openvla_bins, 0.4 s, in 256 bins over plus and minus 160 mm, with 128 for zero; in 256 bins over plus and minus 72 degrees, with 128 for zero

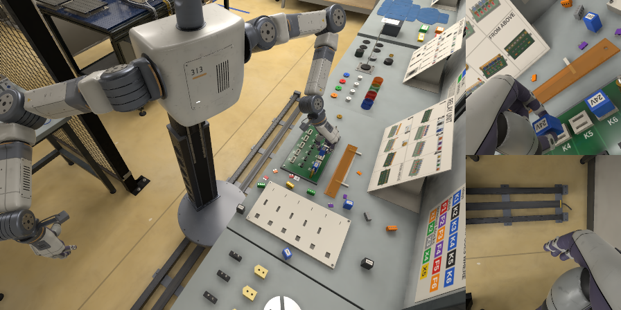R -557 260 844, -20 -7 98, 23 97 12, 96, tips 15 -12 123, 21 106 124, 4 106 125, -13 107 122, -28 104 102. L 387 -21 1078, 3 62 78, -84 -41 36, 8, tips 15 -31 124, 16 -62 125, 7 -45 63, -10 -42 56, -22 -42 51. Base. Camera 910, -2 -63 -78

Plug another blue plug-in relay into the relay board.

128 128 128 128 128 128 255 128 128 128 128 128 128 128 128 128 128 128 128 128 128 128 130 131 137 128 127 127 0 129 128 128 128 128 128 128 128 128 128 128 128 128 128 128 128 128 128
